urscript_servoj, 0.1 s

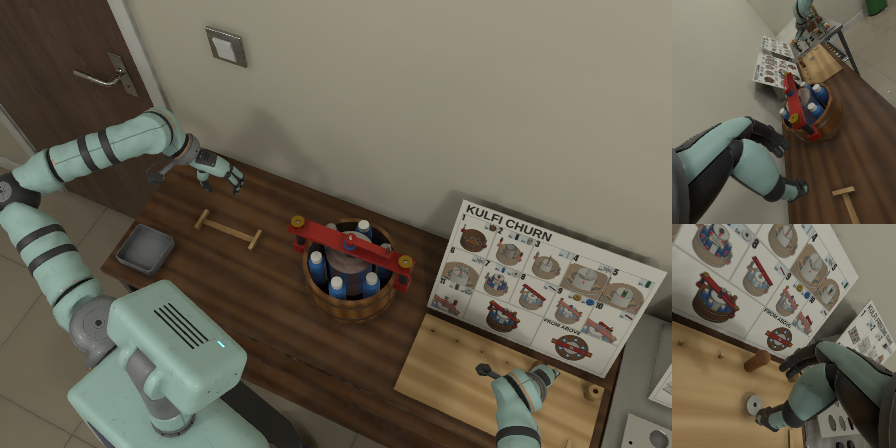R joints 72 92 -75 104 75 -60 80, 542 -438 112, 0 -4 -100, 95 -31 1, 53, tips 13 6 104, 18 72 106, 3 73 106. L joints 100 103 -76 112 146 -72 -6, 451 299 294, 0 0 -100, -58 82 0, 42, tips 13 -12 104, 18 -67 105, 3 -66 105. Torso joints 212. Base. Camera 64 -359 1352, 38 33 -86, 61 -79 -4
servoj([1.2496, 1.6105, -1.3134, 1.8167, 1.3069, -1.0421, 1.3893]) # right
rq_move(86) # right
set_thumb([0.013, 0.006, 0.104]) # right
set_index([0.018, 0.072, 0.106]) # right
set_middle([0.003, 0.073, 0.106]) # right
servoj([1.7461, 1.7908, -1.3321, 1.9473, 2.5457, -1.2548, -0.1083]) # left
rq_move(123) # left
set_thumb([0.013, -0.012, 0.104]) # left
set_index([0.018, -0.067, 0.105]) # left
set_middle([0.003, -0.066, 0.105]) # left
set_torso([0.212])
set_base([0.000, 0.000, 0.0000])

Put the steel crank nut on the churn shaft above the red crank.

servoj([1.1675, 1.5856, -1.3287, 1.7395, 1.2354, -0.9352, 1.4109]) # right
servoj([1.7460, 1.7904, -1.3323, 1.9464, 2.5458, -1.2556, -0.1084]) # left
rq_move(124) # left
set_thumb([0.013, -0.011, 0.104]) # left
set_index([0.017, -0.067, 0.105]) # left
set_base([0.000, 0.000, -0.0001])
